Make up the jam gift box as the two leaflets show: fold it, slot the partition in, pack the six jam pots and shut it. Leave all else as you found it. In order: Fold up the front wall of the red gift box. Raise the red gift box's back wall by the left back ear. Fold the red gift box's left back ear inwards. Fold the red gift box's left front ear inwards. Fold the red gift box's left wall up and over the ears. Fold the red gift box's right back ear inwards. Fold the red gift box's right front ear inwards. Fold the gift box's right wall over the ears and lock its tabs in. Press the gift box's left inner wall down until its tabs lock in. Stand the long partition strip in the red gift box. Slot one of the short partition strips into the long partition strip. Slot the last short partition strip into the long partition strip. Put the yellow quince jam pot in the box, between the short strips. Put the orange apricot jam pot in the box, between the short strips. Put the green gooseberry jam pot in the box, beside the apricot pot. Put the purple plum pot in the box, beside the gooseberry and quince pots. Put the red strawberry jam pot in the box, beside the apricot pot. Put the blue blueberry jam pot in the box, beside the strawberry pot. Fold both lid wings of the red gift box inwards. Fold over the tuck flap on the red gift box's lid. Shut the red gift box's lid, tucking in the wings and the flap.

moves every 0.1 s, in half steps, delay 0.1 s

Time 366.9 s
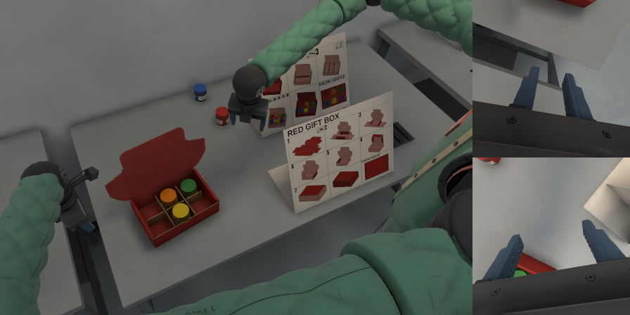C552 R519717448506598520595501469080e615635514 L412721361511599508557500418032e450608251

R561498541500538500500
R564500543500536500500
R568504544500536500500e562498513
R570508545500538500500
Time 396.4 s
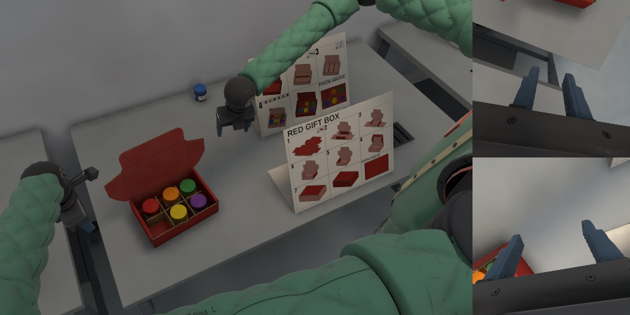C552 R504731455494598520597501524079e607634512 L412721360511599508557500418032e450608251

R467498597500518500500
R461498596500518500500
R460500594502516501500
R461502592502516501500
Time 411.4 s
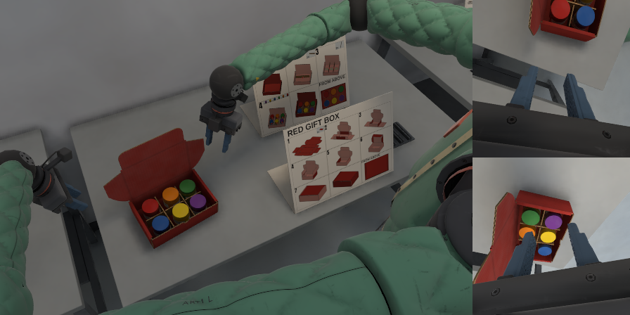C552 R493716423486597478585501448048e607653505 L406713374534591523557500418041e447614260

R491500537479528513494 L508504536506500485500
R488502538479528513500 L514506539504500486500
R487504540479528513493 L520510539504500486500
R484504537481526514500 L522510535503500488500e494528556
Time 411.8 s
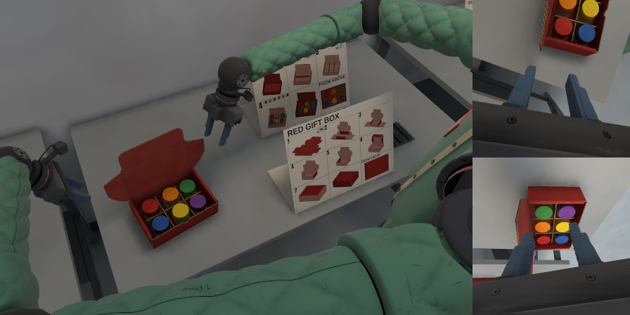C552 R490716431472591468573499432041e619658507 L408715382544586526557496418041e446620267

R482506532484522513500 L520510530504498491503
R484506528485518509500 L516508524503498493500
R484502523488516508500 L514508517502500494500
R488504517491512507500 L513506514502500496495
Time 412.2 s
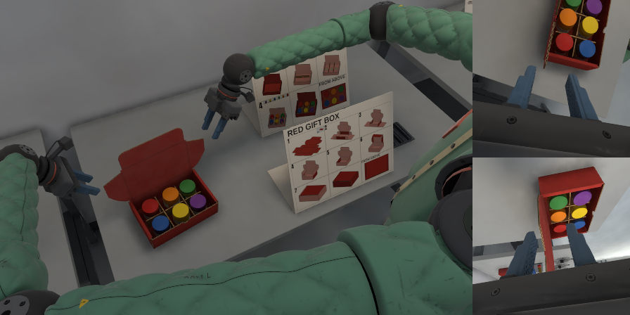C552 R486718438460584463562495421041e625663507 L411718388549582529557494418044e446623272

R492502514493510506500 L511502511502500496500
R496500509 L508498508
R501500503499502502500
hold
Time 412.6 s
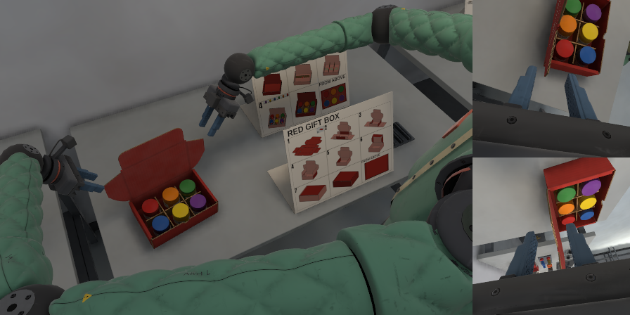C552 R484719440455581462557493418041e627664507 L412719390551581529557493418039e446624273

hold
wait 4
L504496502
R503498499 L506494502
hold
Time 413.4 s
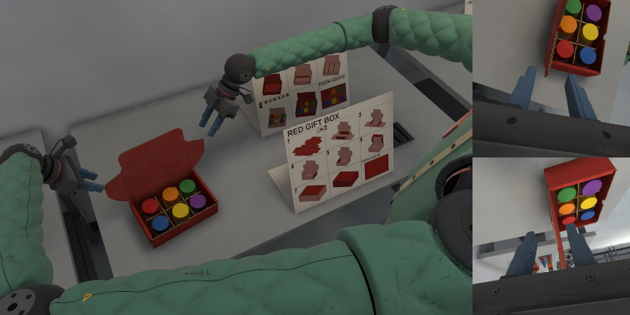C552 R484719440455581462557493418041e627664506 L413719390551581529557493418039e446624273

hold
hold
Re484484502
Re478462510
Re473450517
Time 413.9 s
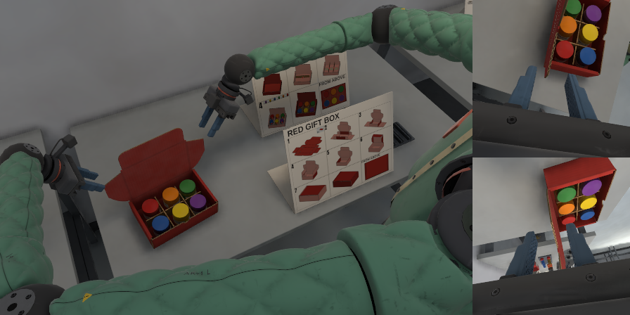C552 R484719440455581462557493418041e626660508 L413718390551581529557494418039e446624273

Re471448516
Re470446515
Re469446513
Re467448510
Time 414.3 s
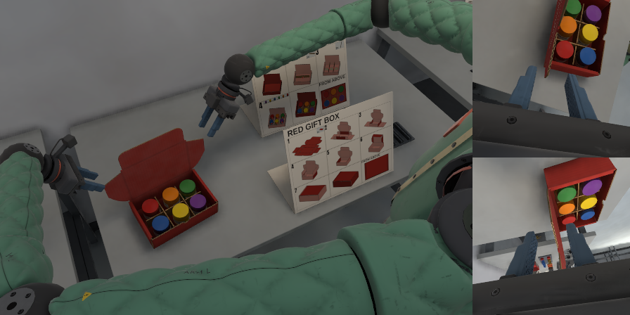C552 R484719440455581462557494418041e622648512 L413719390551581529557494418039e446624273

Re466446507
Re465448505
Re464446504
Re462446503
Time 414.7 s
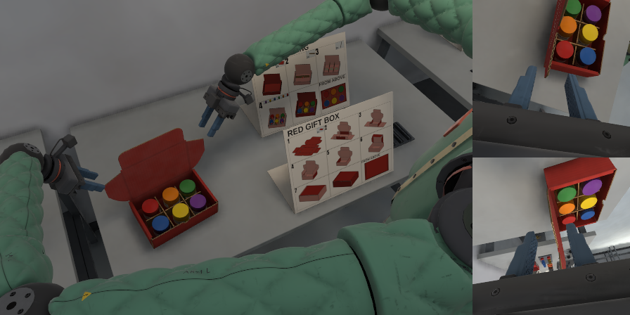C552 R484719440455581462557493418041e617635515 L413718390551581529557494418039e446623273

Re462448501
Re460448498
Re458448495
Re459450494
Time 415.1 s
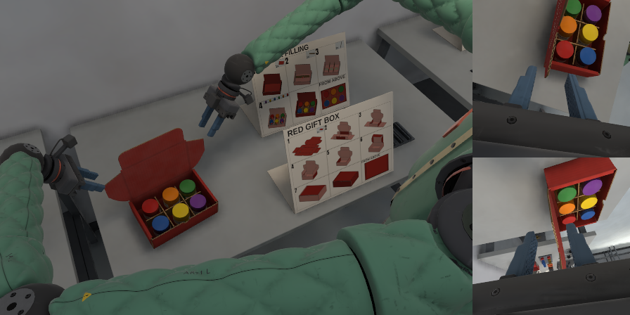C552 R484719440455581462557493418041e611622515 L413719390551581529557493418039e446624273

Re458450491
Re455450488
Re458454486
Le497514527
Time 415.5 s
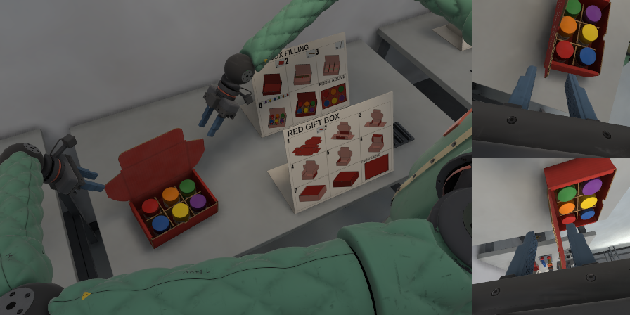C552 R484719440455581462557493418041e604609514 L413718390551581529557493418039e446623274

Re483502495
L504498502e498518525
Re489506495
hold
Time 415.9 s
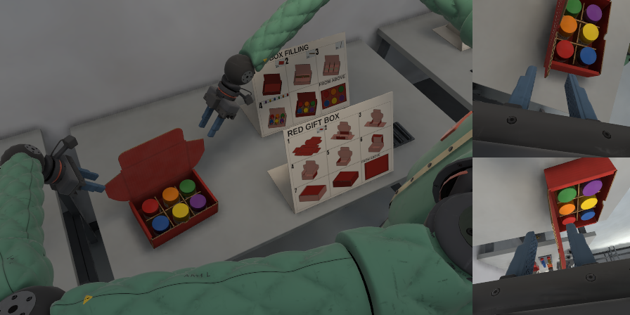C552 R483718440455581462557493418041e603606514 L412718391551581529557494418039e446623273

R507506499500500500492 L505504498498500499493
R497510492 L509510504
R489534480500502500484 L519536510500502500490
R479550472 L528552516e501536548
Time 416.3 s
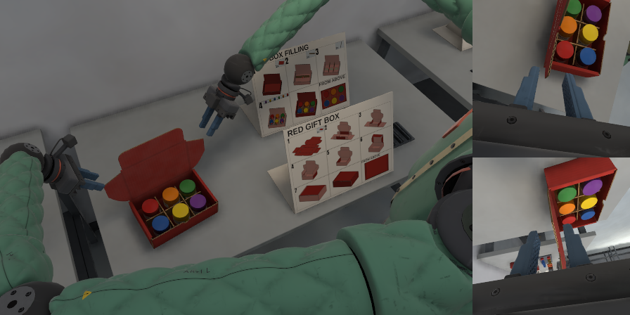C552 R483721439455581462557493418025e600609513 L414721391552581529557493418025e446626275

R474554469500502500492 L532554518498502499492
R472552473 L536552518
R476552475 L540552517499500502500
R484532480 L531532515
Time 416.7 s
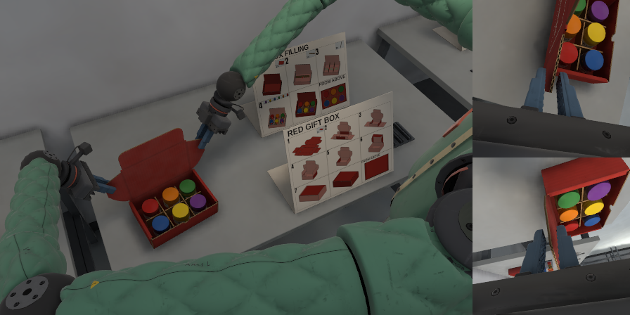C552 R476733433455581462556493417017e591618508 L420734395553580528556492417016e447632279

R496512490 L517512505
hold
R505498498500500500484 L503494499500500500484
R505498498
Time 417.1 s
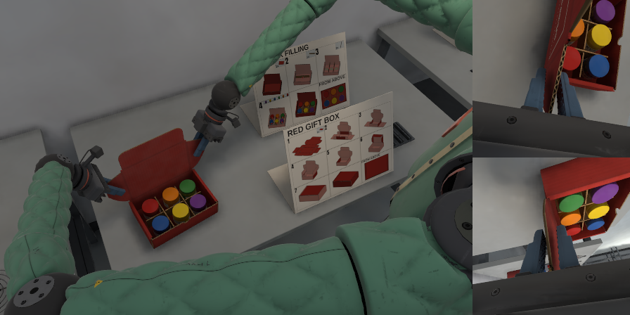C552 R475737432454581462556493417017e589620507 L423737396552581528556493417016e447633280

hold
hold
hold
hold
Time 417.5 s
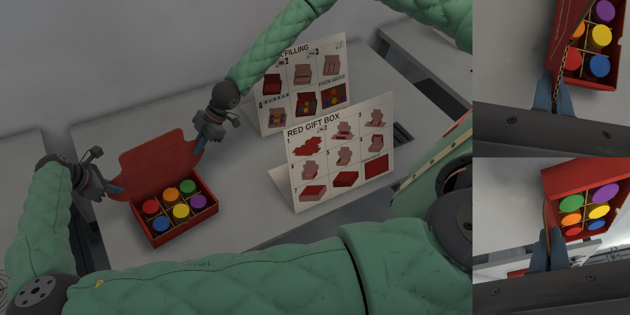C552 R475737432455581462556493417003e589620507 L423737396552581528556493417002e447633280

hold
hold
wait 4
R506498496500502500500e488506493 L503496499500496500500
R506496496500506500500 L503496499500492500500
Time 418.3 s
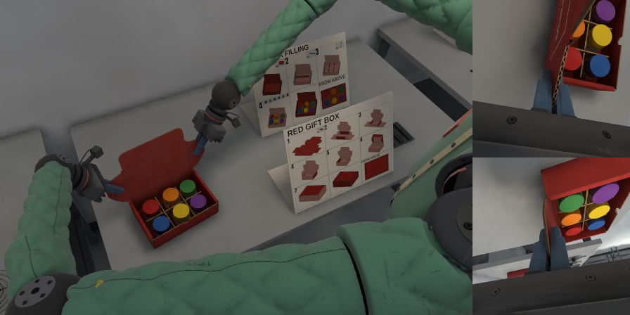C552 R475737432454581463555493417003e589619506 L423737396552581529557493418002e447633279

R505498493500510500500 L503496499499490502500e500504515
R505498493500514500500 L504496500497486501500
R507498494500518500500e500524496 L506498501497482501500
R508498492500522500500 L507498499497478501500
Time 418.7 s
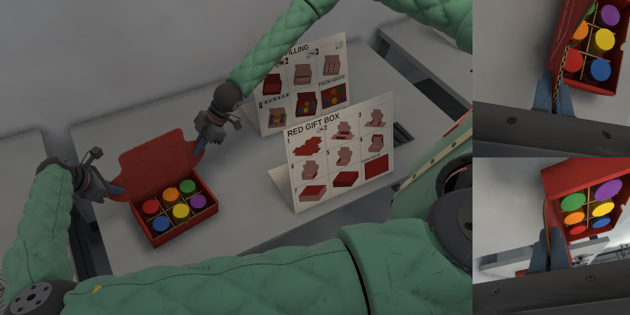C552 R475737431451581468547494412003e591622507 L423737396548581533565493424002e447631276

R506498492499524497500 L508498497497474501500
R507498490499528497500 L508498497497472501500
R507498490501530498500 L508498497497472501500
R504498491501528498500e502546490 L508498497497470501500e500496496
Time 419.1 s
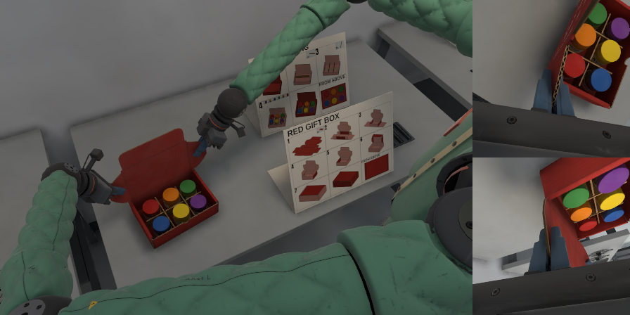C552 R475737430446582480527494404003e597634507 L424737395539582541579493439002e448630270

R503498493499528497500 L508496497497470501500
R503498493499530497500 L508496497498470499500
R502496494501530498500e491536485 L510496498498472499500
R503496493501528498500 L510496498497472501500e496490505
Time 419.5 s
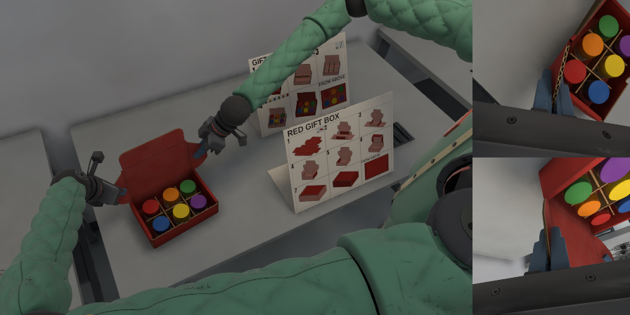C552 R476737429444583492506494400003e599643506 L425737395528583548590494458002e448626265

R503496493499528497500 L509496499497470501500
R503496493499530497500e481528479 L509496499497470501500
R501496494501530498500 L508496497498472499500
R501498492501530498500 L510496498498470499500
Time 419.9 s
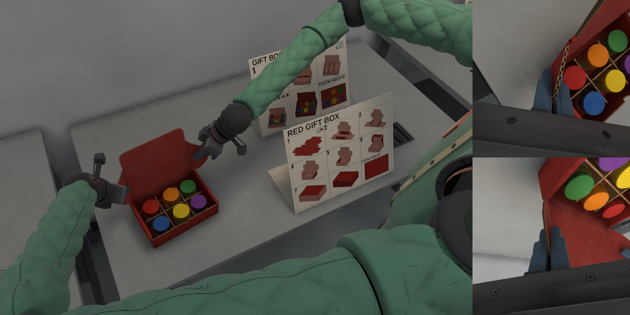C552 R476736428445583505484495401003e597649503 L426736394516584553598495479002e447619264

R501498492501528498500 L510496498497470501500
R501498494499528497500e471522477 L509496499497472501500e494480525
R501498494499530497500 L509496499497472501500e495490522
R498498495499530497500 L511496500497472501500e498502514
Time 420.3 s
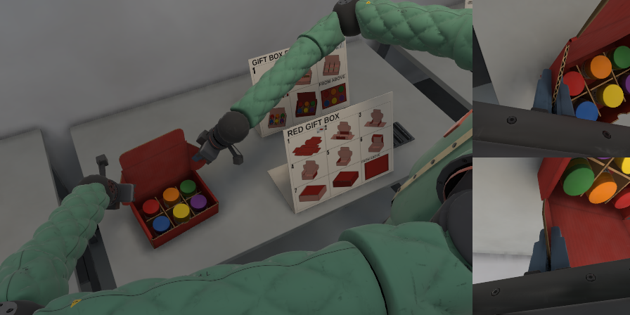C552 R475736426448584517463496407003e593654499 L427736394503584554600496501002e446612266

R500498496501526498500 L511496500498474499500e500520504
R500498496501522498500 L510496498498478499500e502534494
R502498496501520498500 L510496498498480499500e505538493
R501498498499516497500 L509496499498484499500
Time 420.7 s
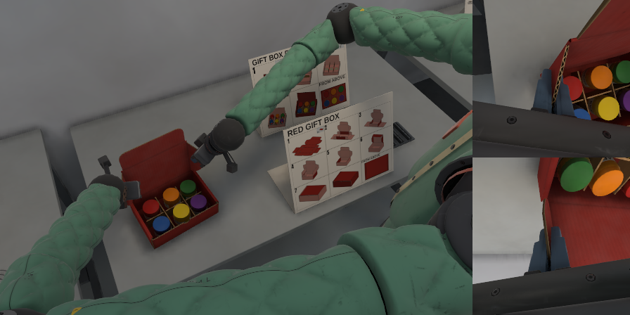C552 R475736425453584527447497415003e590658495 L428736394493585553598497518002e447616262

R503498499498512499500 L508496501500488500500
R504500500500508500500 L508498501500492500500
R504498500500506500500
hold
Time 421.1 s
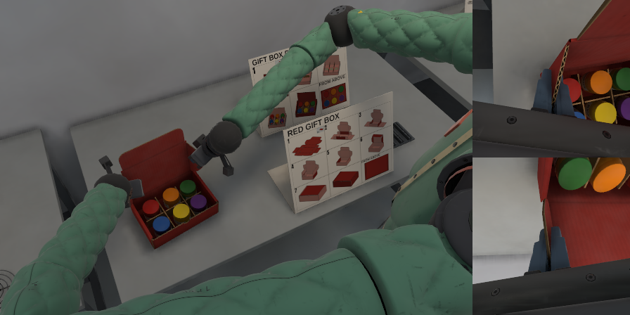C552 R474736425455584530442497419003e588658494 L428736394489585552597498524002e448618261

hold
R504498500500504500500 L506496501500492500500
R504498500500508500500 L508498501500486500500
R503498499498514499500 L511498500498480499500
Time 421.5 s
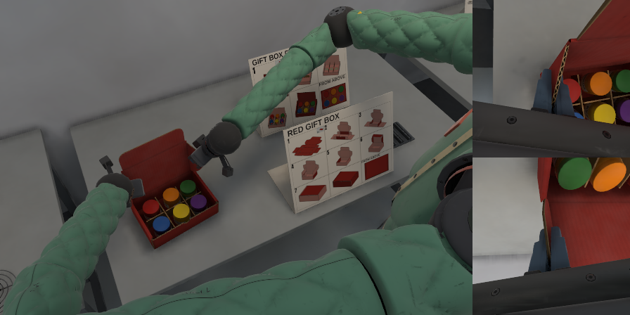C552 R474736425456584531440498420003e588659493 L428736394486585552596498529002e448620260

R501498498499518497500 L511498500498476499500
R501498498501520498500 L510498502497472501500
R501498498501520498500 L512496503497470501500
R500498500501518498500 L511496505498468499500
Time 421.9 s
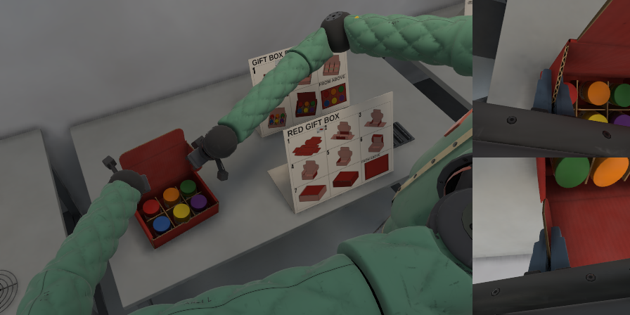C552 R474736425461585537429499429003e585662490 L429736395475585546588500548002e449627259

R501498498500518500500 L511496505500468500500
R501498498500518500500 L511496505499468502500
R501498498500516500500 L511496505499468502500e496524531
R501498498500514500500e478508484 L509498504499468502500
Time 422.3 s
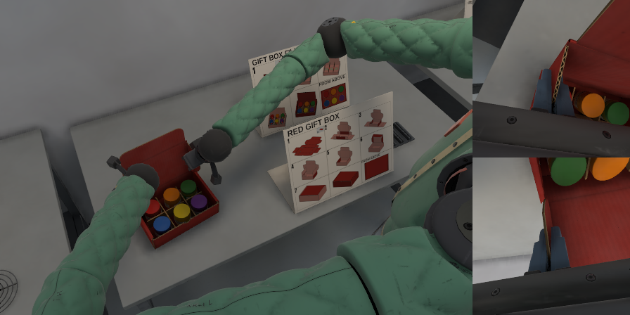C552 R474736424467585542421499439003e583665487 L430736395463585538573501568002e450632261

R501498498500514500500 L508498506499468502500
R500498500498512499500 L507496505498470499500
R501498498500510500500 L507496505499472502500
R503498499500508500500 L507496505499478502500
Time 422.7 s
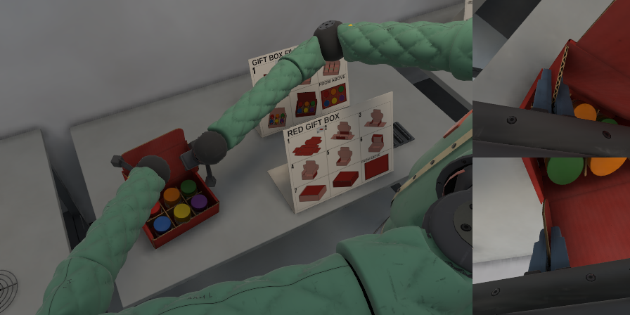C552 R473736424471585545416500446003e580665484 L431736396455585528556503583002e450636266

R502498501500506500500 L505496504500484500500
R500498500500506500500
R500498500500510500500 L504496502500500500500
R501498498500516500500e472492484 L503498499500510500500
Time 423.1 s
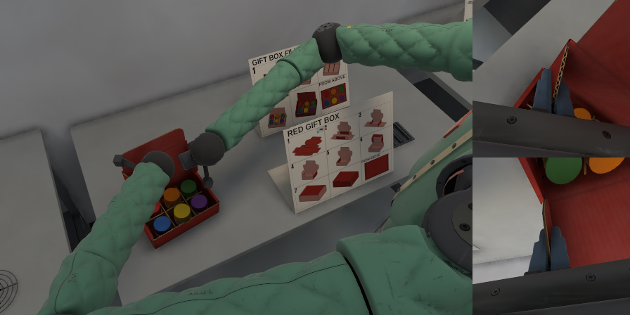C552 R473736424474585546413500451003e579667483 L431736396453585525550503586002e450637268

R499498497501524498500e458476482 L502498496501522498500
R499498497501528498500e452472480 L501498494501528498500
R497498497501528498500e455474479 L499498493501530498500
R498498499501528498500 L498498495501532498500
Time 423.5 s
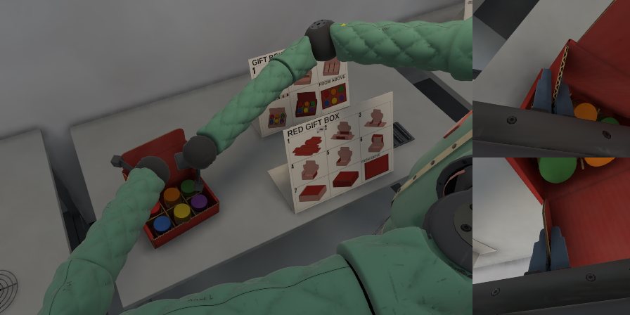C552 R472736423484584551405502469003e571661480 L431736396459585534566501575002e450634263

R498498499501526498500e465490474 L498498495501532498500e496478494
R498498499500522500500e466482477 L499498497501530498500
R500500500500516500500e473484482 L499496497499526497500
R502500501500510500500 L499498497501524498500
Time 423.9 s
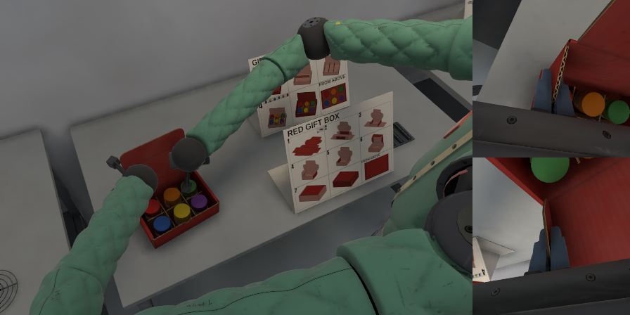C552 R471736423494584553401503484003e565657477 L430736395470585543582500558002e449629260

R504500500500502500500 L499498497501522498500
R506498501500488500500 L499498497501518498500
R506498501499476502500 L499498497501514498500
R508498501499470502500 L499496497500510500500
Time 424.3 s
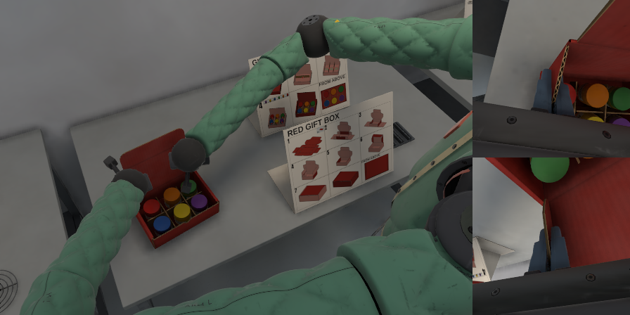C552 R472736423489584553403502477003e566656479 L429736395477585548589499545002e449626259

R508498501499466502500 L501496498500508500500
R510498502497464501500 L501496498501508498500
R509498504497462501500 L501496498501508498500
R509498504497462503500e520478526 L501496498500506500500
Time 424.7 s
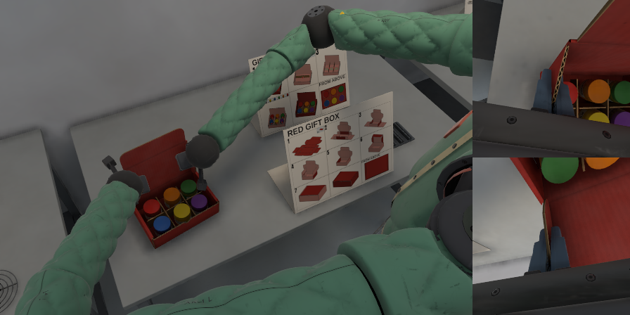C552 R473736424475585547412501452003e571652485 L429736395481585549592498538002e449624259

R509498504498464504500 L501498498500504500500
R510498502499468502500
R508500501499474502523 L503498497500500500523
R506498501497478501500
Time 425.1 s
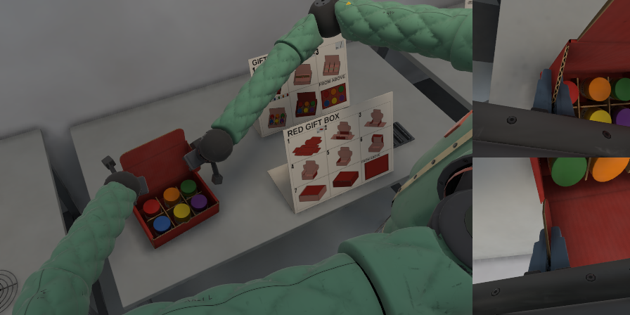C552 R474736424463584539427499432003e576647491 L429736395482585550593499536002e449623259

R504498500497484501500
R504498500
R504496502500498500500
hold
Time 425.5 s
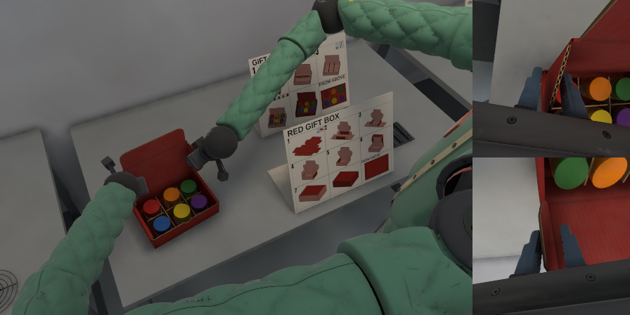C552 R474737424460585535432498427026e577646492 L429737394482585550593498536025e449623259

hold
L504496502
hold
hold
hold
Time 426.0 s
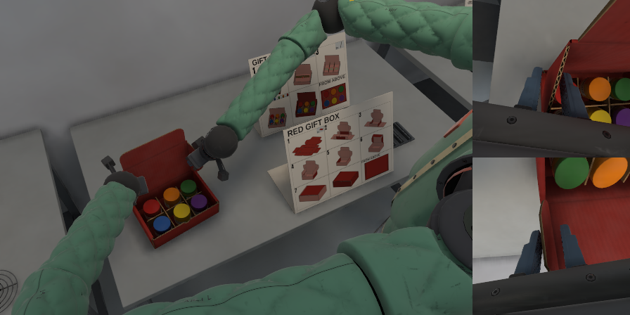C552 R474737424460585535432498427026e578646492 L429736395482585550593498536025e449623259

R502498501
R501498503
hold
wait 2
R506488496500500500504 L506490496500500500504
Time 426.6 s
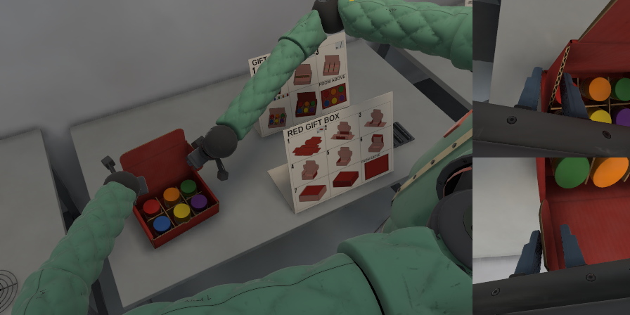C552 R474737425460585535432498427026e578646492 L429736394482585550593498536025e449623259

R509476493 L508482491500500500503
R514466488e493486501 L510474487
R518458484 L512466483
R524448480 L511456479500502500500
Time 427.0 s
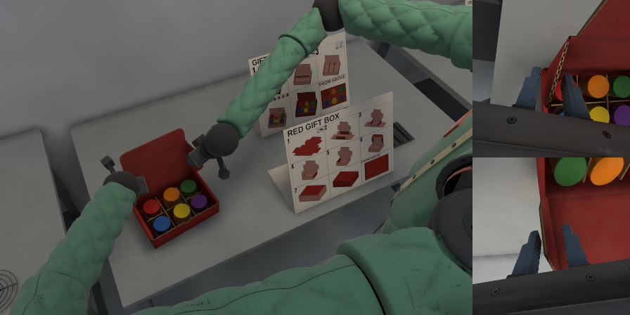C552 R476732423460585535432498427030e577643494 L430733392482585550593498536028e449621255

R530442480498496499506 L511450474500502500505
R535440484497490497500e506466516 L512442466501504498500e505464474
R537444494496484494504 L511436463498506499507
R533454510496480490500 L508438475494512499500
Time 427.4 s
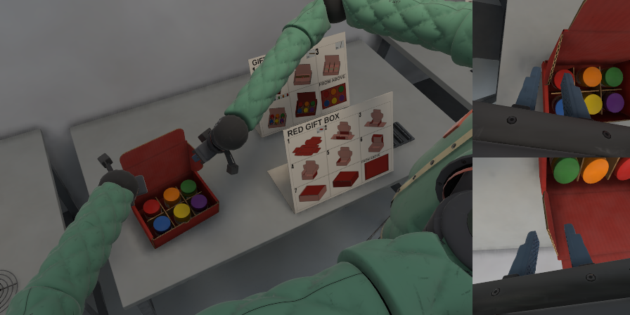C552 R482720419459586532436498423040e580636498 L431722386484585551594498534035e451613246

R531468524494476484503 L508442491487516499503
R528476536491472481500 L506444502486518498500
R528480542491472481504e539456532 L503448508484520497500e487460536
R523484542491472481500 L502450510481522498500
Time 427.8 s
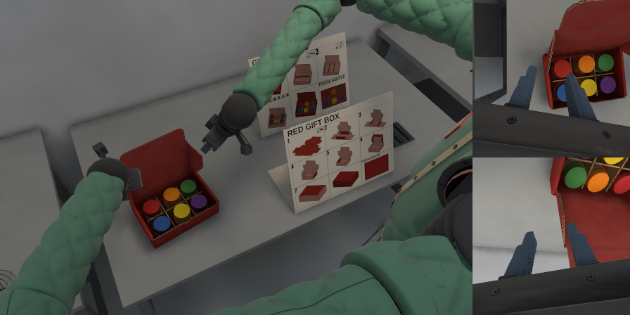C552 R488713425465591520451501413047e590627506 L432710384490589545597499523038e451604246

R520488539493472482504 L502452512481522498504
R514492534490472483500 L503458512481522498500
R505494528490474483506 L503464512484520497500
R495498526490474483500 L503472514485522500500
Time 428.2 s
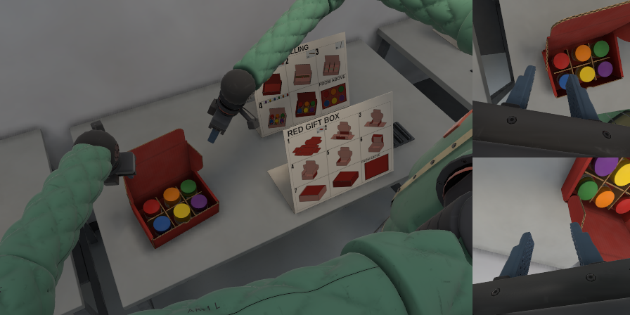C552 R491712433474596508470500404057e595621510 L432701386497594534600500507042e449598253

R489500526487472484506e493490497 L502482512487524501500
R483500525485474485500 L505488513488524502500
R477498527484474487506 L507488514490524502503
R476500527484474487500 L509492515492526503500
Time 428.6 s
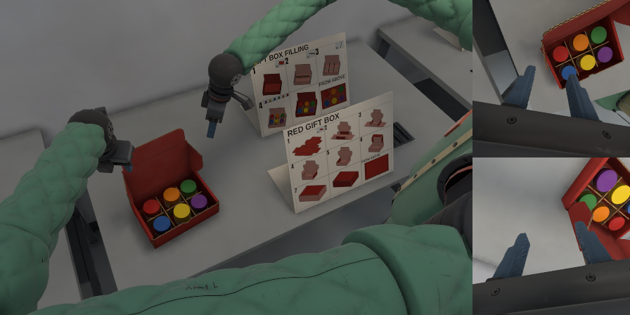C552 R488712438486599494490493401069e595619510 L432698389502597525599500489042e447595260

R474498530485474485506 L511490515494526504500
R475500528485474485500 L511490515492526503500
R474502526485472485506 L513490516492526503500e491494553
R474502526486472487500 L512492518492526503500
